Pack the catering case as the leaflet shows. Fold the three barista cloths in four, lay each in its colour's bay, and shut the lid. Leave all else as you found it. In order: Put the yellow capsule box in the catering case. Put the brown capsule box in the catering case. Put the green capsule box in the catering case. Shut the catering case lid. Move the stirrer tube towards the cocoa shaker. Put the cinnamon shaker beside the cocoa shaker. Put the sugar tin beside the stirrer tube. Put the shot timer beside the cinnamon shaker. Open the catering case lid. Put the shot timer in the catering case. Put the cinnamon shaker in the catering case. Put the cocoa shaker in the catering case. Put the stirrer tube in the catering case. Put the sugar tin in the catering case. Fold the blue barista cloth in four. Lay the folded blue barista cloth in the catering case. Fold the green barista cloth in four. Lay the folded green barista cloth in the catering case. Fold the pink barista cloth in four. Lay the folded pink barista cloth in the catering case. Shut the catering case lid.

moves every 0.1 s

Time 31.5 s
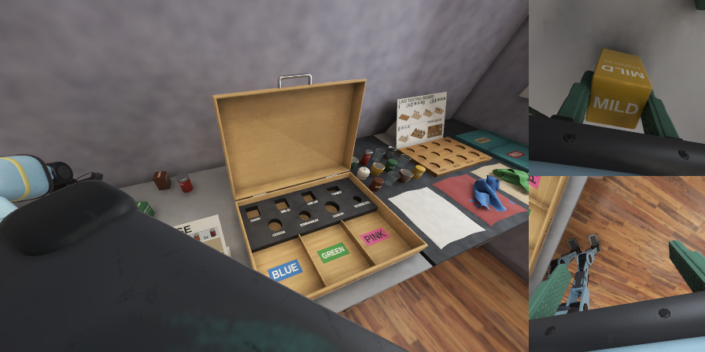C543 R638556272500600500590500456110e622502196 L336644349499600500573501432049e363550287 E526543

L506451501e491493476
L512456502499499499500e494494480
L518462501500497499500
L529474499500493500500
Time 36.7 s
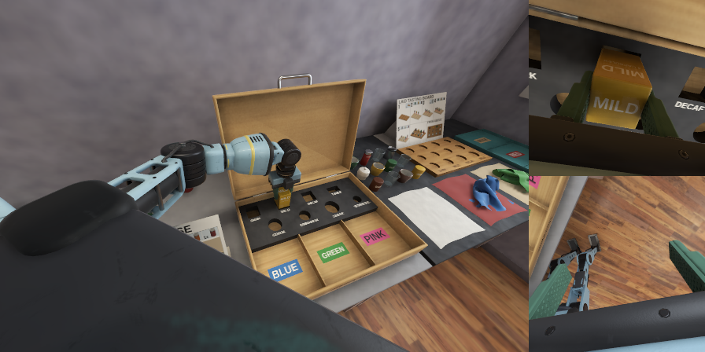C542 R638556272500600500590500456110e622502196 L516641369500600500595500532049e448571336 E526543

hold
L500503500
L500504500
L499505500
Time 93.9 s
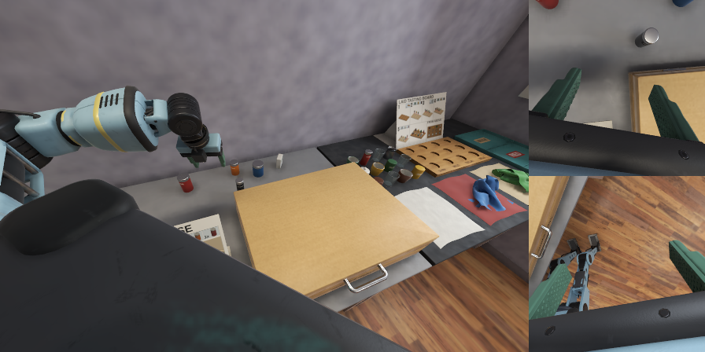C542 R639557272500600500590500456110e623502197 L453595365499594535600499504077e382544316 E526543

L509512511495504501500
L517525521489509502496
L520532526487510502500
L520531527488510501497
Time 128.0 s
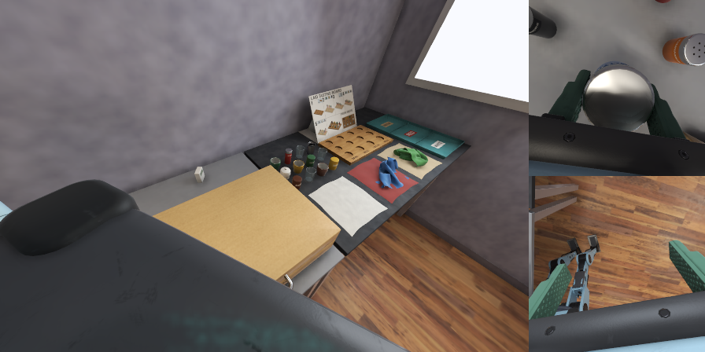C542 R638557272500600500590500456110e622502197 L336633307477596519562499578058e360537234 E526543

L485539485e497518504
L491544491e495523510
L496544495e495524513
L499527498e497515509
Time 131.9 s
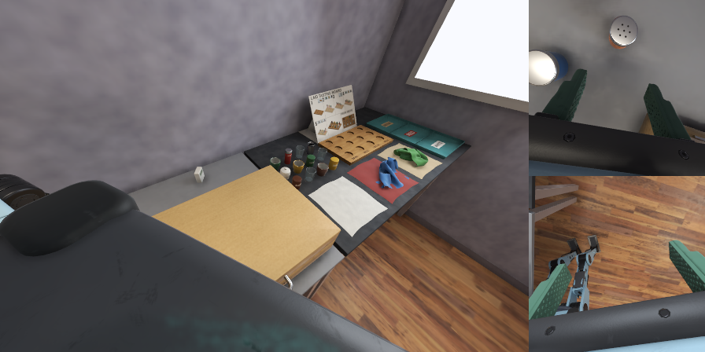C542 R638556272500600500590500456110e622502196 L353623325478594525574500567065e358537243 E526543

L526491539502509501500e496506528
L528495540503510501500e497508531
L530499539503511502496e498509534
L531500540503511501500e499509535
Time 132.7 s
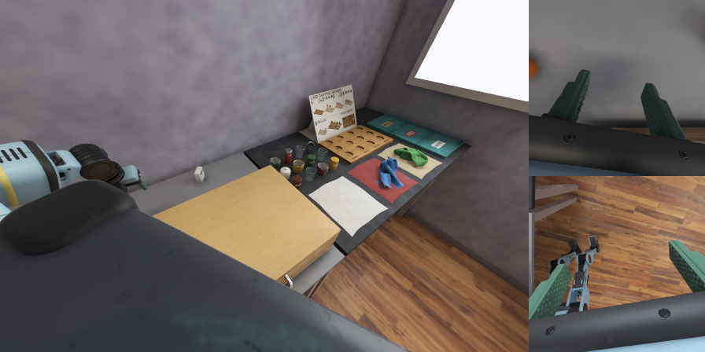C542 R638556272500600500590500456110e622502197 L381622363485591539592499538058e358544273 E526543

L531502538503510502500
L531504538503511502500
L531500539504511501497
L530502538503511501507
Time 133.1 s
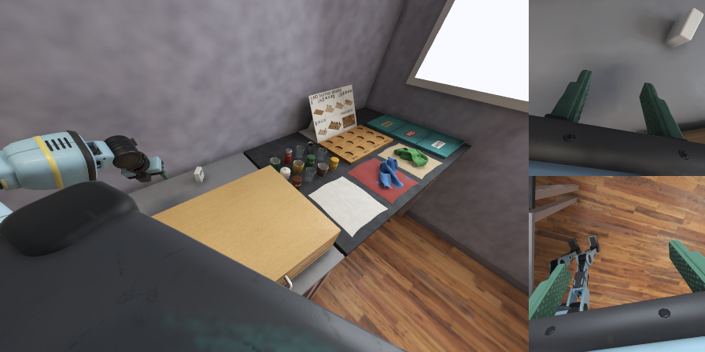C542 R638556271500600500590500456110e622502196 L394622379490589545597500523055e363548289 E526543

L530504538503511501500
L528509538503509501500
L525514537502508500500
L523519536502508500500
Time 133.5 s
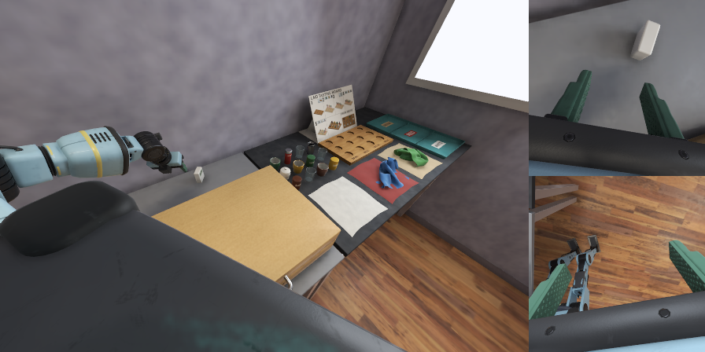C542 R638556271500600500590500456110e622502196 L405626393495588548599500511055e371553304 E526543

L521521535503507500500e525510530
L520523534503507500500
L519520532503507500500
L512515519
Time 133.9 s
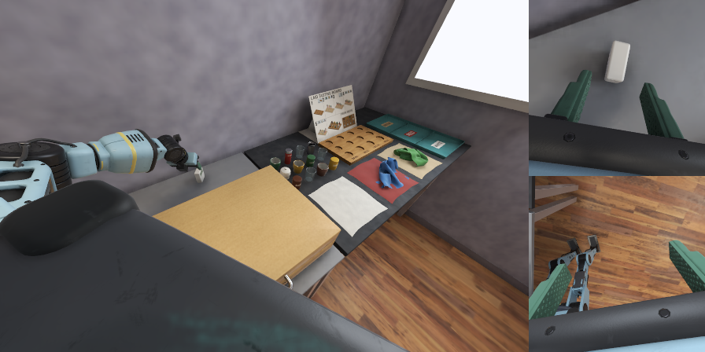C542 R638557272500600500590500456110e622502196 L415636409501586551600500499055e383558317 E526543

hold
hold
hold
hold
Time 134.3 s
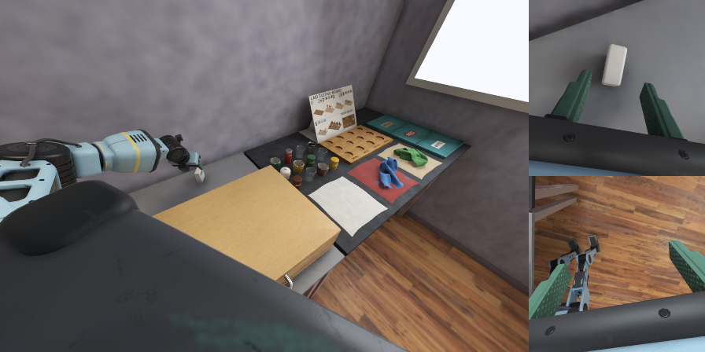C542 R638556272500600500590500456110e622502196 L416637410501585552600500499055e385559318 E526543

hold
L499512506500500501503
L498522512500501501496
L499526514
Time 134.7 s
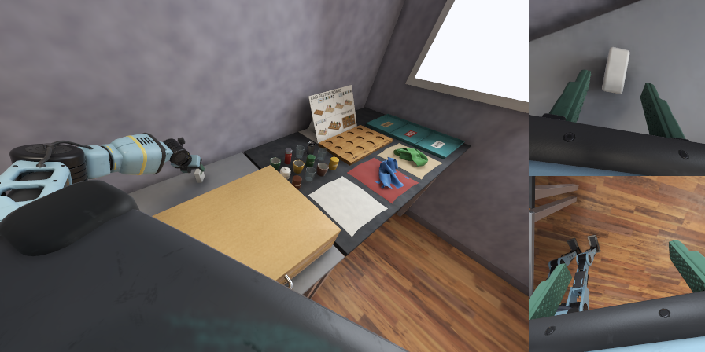C542 R638557272500600500590500456110e622502196 L415642413501586552600500498058e388562320 E526543

L499523516501500500492
L500524515
L500523514
L500514509
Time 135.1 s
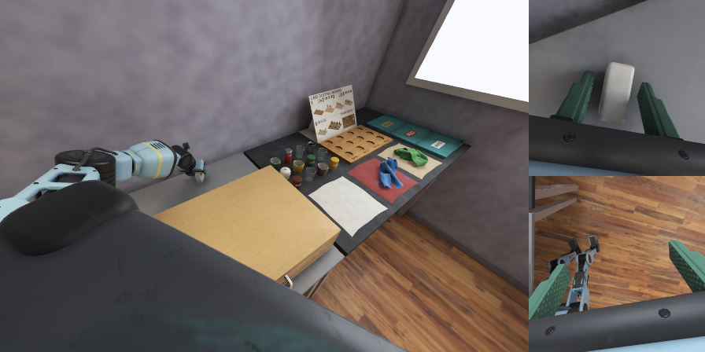C542 R638557272500600500590500456110e622502196 L415652419501585552600500498050e398569325 E526543

hold
hold
hold
L500500500500500500492
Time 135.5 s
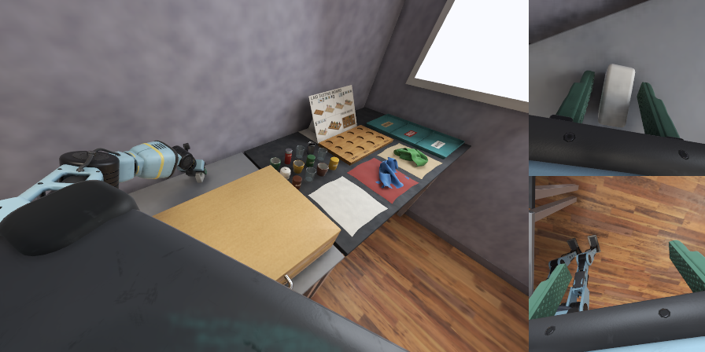C542 R638557272500600500590500456110e622502196 L415653420501585553600500498050e399570325 E526543

hold
hold
L500500499500500500492
hold
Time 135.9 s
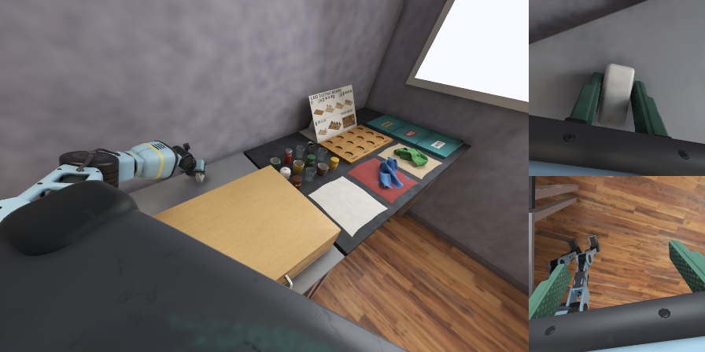C542 R638557272500600500590500456110e622502196 L415653420501585553600500498034e399570325 E526543

L500500500500500500492
hold
L500500500500500500492
hold
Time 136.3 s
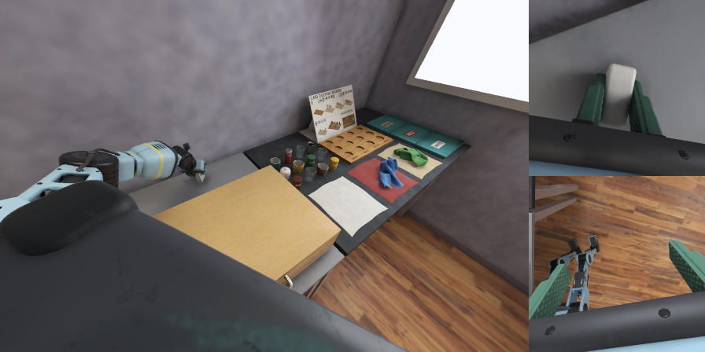C542 R638557272500600500590500456110e622502196 L415653420501585553600500498026e399570325 E526543

hold
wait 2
L499479497
L498458492
L497452486e471471486
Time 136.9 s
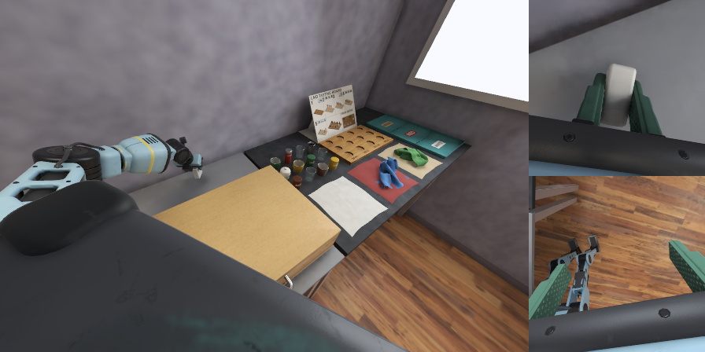C543 R638556272500600500590500456110e622502196 L414642418501585553600500498026e393565323 E526543

L495460480499499500500
L489470472
L484479463499498500500
L481484458
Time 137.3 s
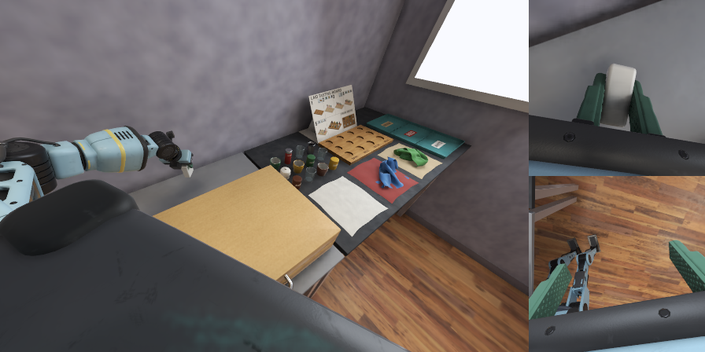C543 R638557272500600500590500456110e622502196 L410631406499585552600501500026e379556313 E526543

L480486456500498499500
L479487455500498499500
L479488455500498500500
L479490455499498500500
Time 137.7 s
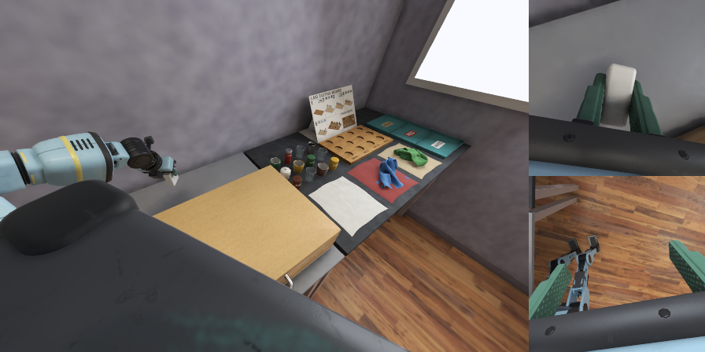C542 R638557272500600500590500456110e622502196 L400625385498585552600501504026e367550296 E526543

L477492455499498500500e480489456
L475495457500498500500
L473498458500498500500
L471501459
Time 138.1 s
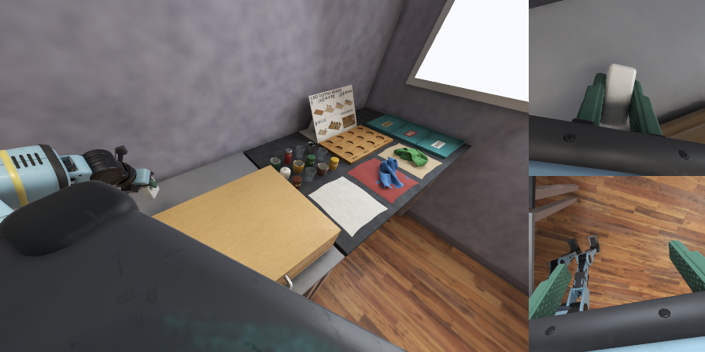C542 R638556271500600500590500456110e622502196 L390623368496585552600501506026e359545276 E526543

L471503460499498500500e493488458
L470502460e495489457
L470500460500499500500
L469500460500498500500
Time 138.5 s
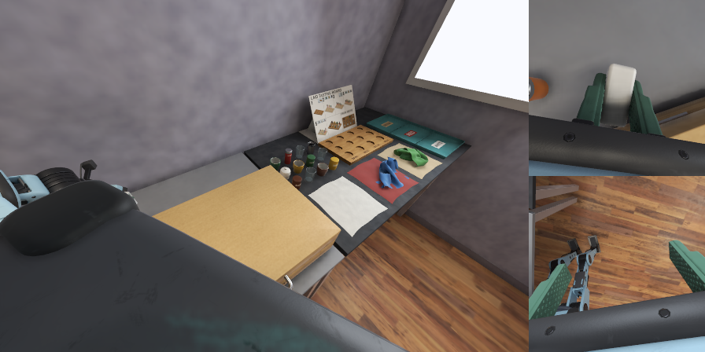C542 R638556272500600500590500456110e622502196 L375623348495585552600501509026e357539258 E526543

L470504462
L469510466e504488472
L467516469e503492479
L465521471
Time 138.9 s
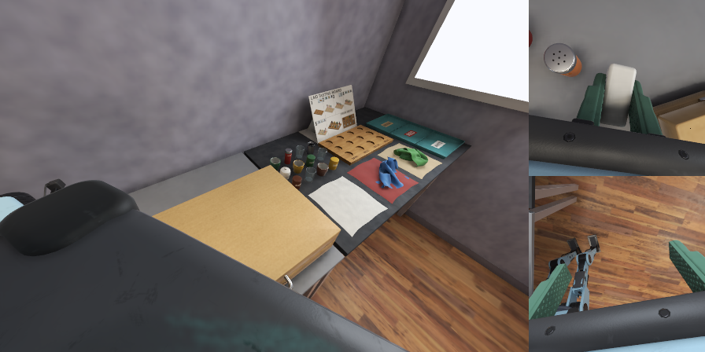C542 R638557272500600500590500456110e622502196 L363627335494586551600501510026e358534246 E526543

L466522473500499500500
L479515483
L493505495
hold
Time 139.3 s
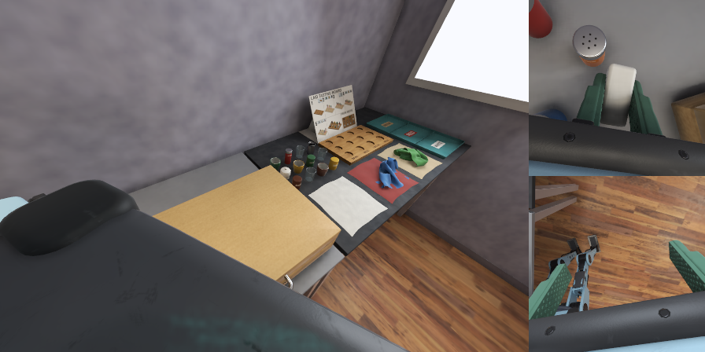C542 R638557272500600500590500456110e622502196 L353634328494586552599501510026e359532245 E526543

hold
L501512500
L502523500
L503527501
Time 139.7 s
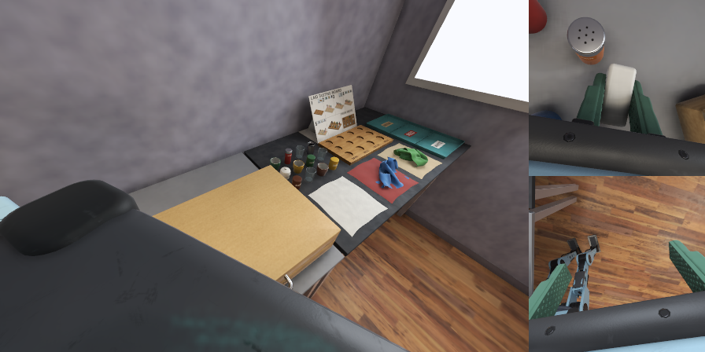C542 R638557272500600500590500456110e622502196 L354640328494586552599501510026e358537245 E526543

L503526500500500499500
L503526500
L502524500
L501514500
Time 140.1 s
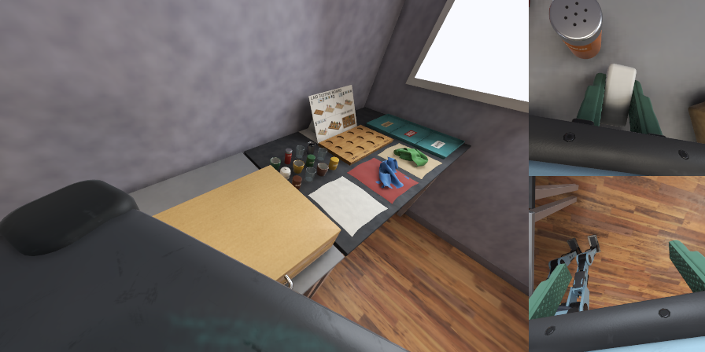C542 R638557272500600500590500456110e622502196 L355651328495585552599500510026e357547246 E526543

hold
L500500499
L500500499501501500500
L500500500
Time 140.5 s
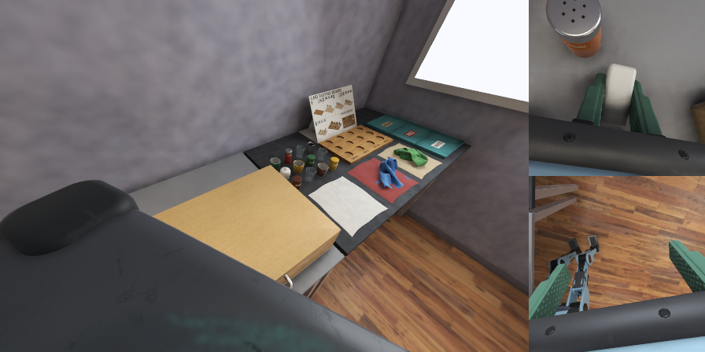C542 R638557272500600500590500456110e622502196 L355652328495585552600500510026e357548246 E526543

L500500500500500500500
hold
hold
hold
L499502500
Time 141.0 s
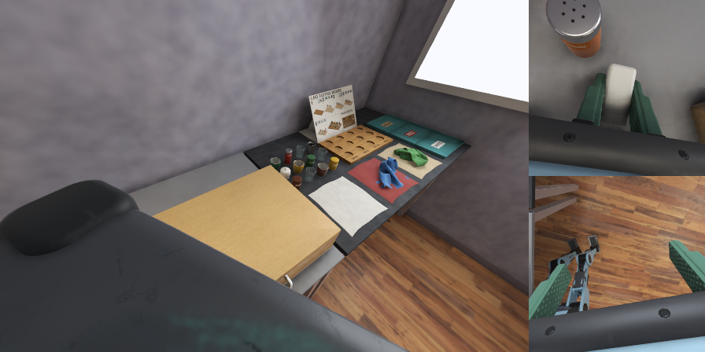C542 R638557272500600500590500456110e622502196 L355652328495585552600500510026e357549246 E526543

L498504500
L498504500
L499504501
L499505500
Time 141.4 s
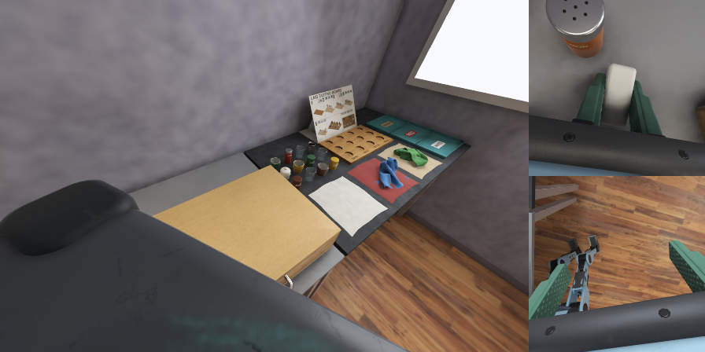C542 R638557272500600500590500456110e622502196 L354653328495585552600499510026e357550247 E526543

L498505500
L500500499
hold
hold
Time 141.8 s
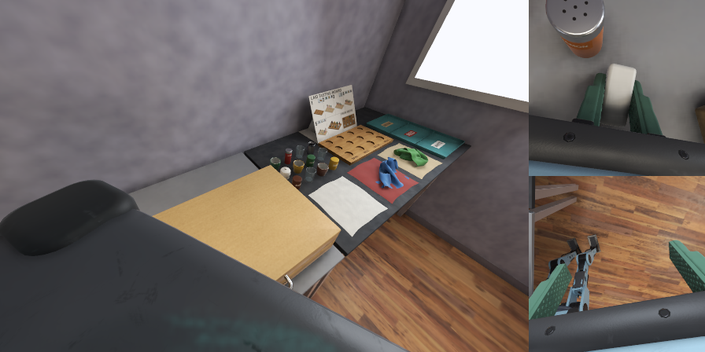C542 R638557272500600500590500456110e622502196 L354653328495585552600500510026e357550247 E526543

hold
hold
hold
L500500499500500500521
hold
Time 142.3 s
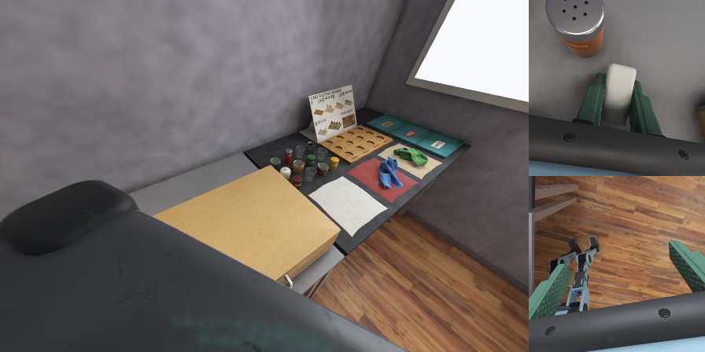C542 R638557272500600500590500456110e622502196 L354653328495585552600500510026e357550247 E526543

hold
hold
hold
hold
L502479500
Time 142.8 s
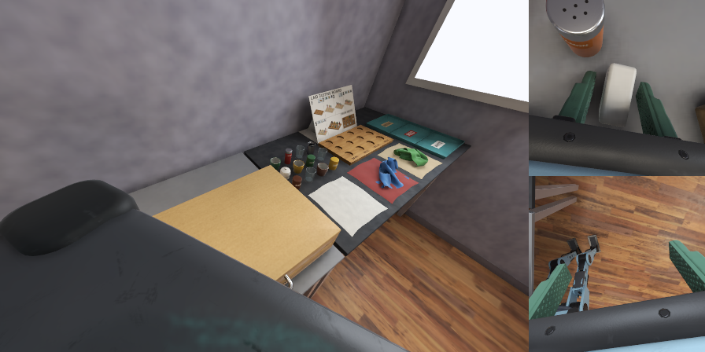C542 R638557272500600500590500456110e622502196 L354653328495585552600500510047e357550247 E526543

L505458500
L510453501498501500503
L515457504497502500496e505462502
L520460510496503500500e506467506
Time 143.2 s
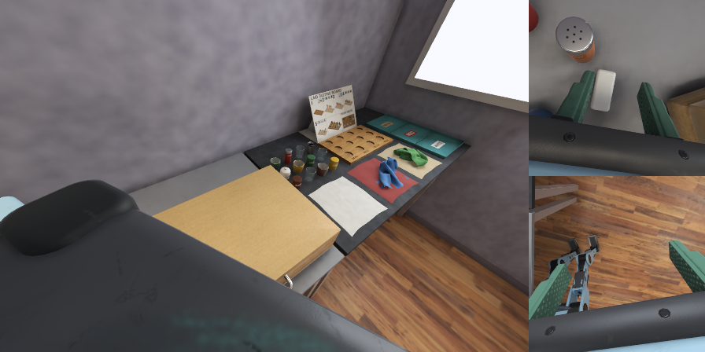C542 R638557272500600500590500456110e622502196 L358635328496586550600500508049e358533246 E526543

L523461513495503500492e506469510
L525462513494504500500e506473511
L526463513494504500500e506480507
L530468512494504500500e504487508
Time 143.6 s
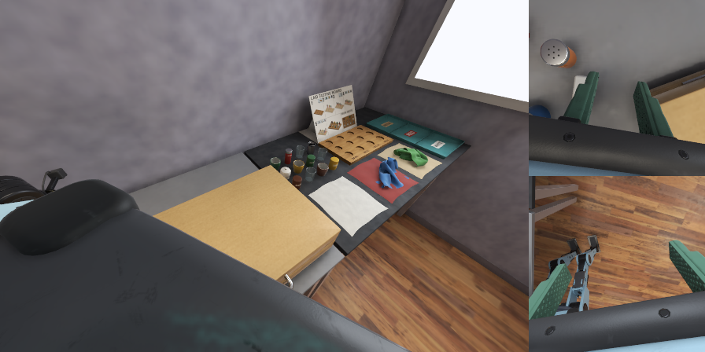C542 R638557272500600500590500456110e622502197 L368620333498590544600501504041e361522250 E526543

L534475512495505500497
L539483513497507500507
L544491512497509500500
L546495513498510500500
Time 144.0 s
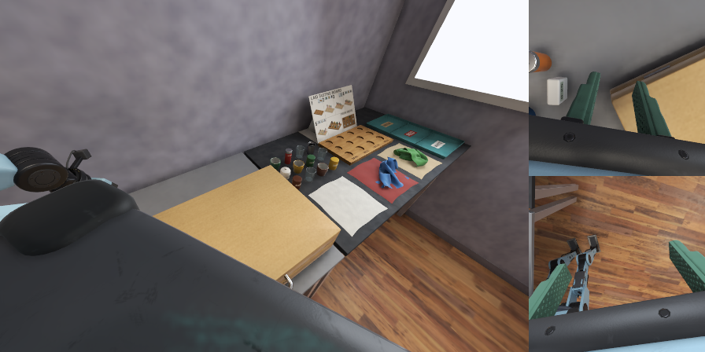C542 R638557272500600500590500456110e622502197 L386610339502593537600501493038e361520256 E526543

L546496513498510500500
L547496513498509500500
L547496513499509500503e498520531
L547497513499510500500
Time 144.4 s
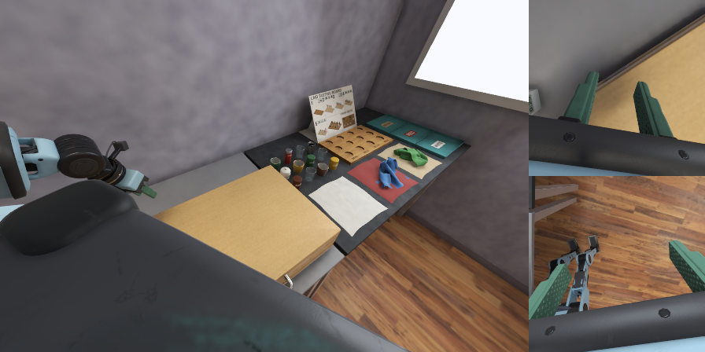C542 R638557272500600500590500456110e622502197 L407608345506594534598501478041e360527269 E526543

L547497512498510500494
L548497511498509500500
L548497512498509500494
L548497512498510501500
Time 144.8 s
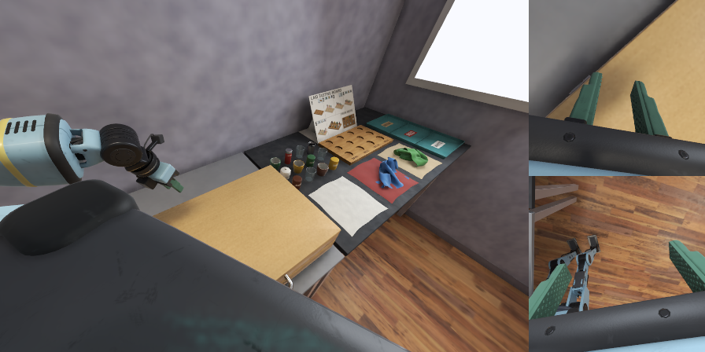C542 R638557272500600500590500456110e622502197 L428606350511595530593501464034e363538287 E526543

L549496511498510501500
L549497508499509500500
L549500503499509500500
L548500496500509500503
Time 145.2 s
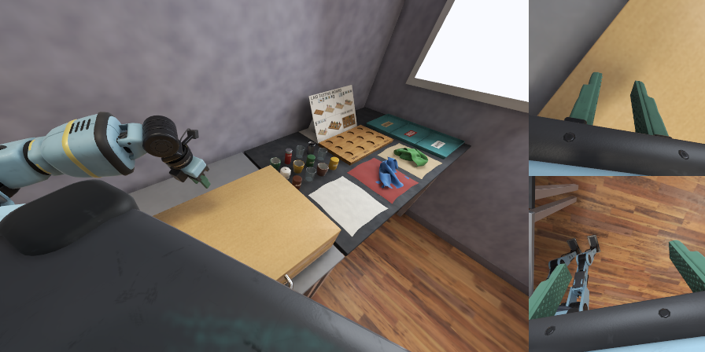C542 R638557272500600500590500456110e622502196 L447605353514596526588500453034e373554305 E526543

L547499491500509500500e528523531
L547499486500509500500
L548500485500508500494
L550500485500509500500
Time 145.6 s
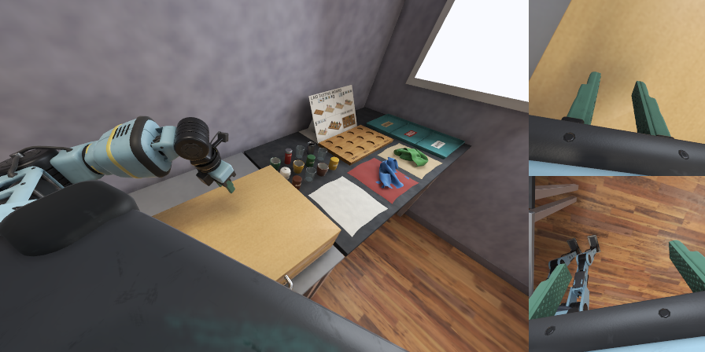C542 R638556272500600500590500456110e622502196 L468605348517596524581501441037e387564318 E526543

L549500485500509500500
L548500486500509499500
L548502486500509499500
L547502486500509500500
